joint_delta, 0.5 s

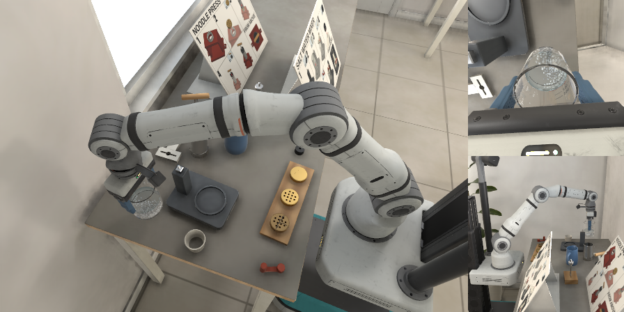R joints -24 38 65 0 77 28, 647 264 133, 0 0 -100, 6 100 0, 80. Torso joints 317. Base. Camera 312 505 794, 21 -54 -82, -93 -37 1

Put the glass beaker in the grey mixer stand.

R475418634501450525490 B500500500
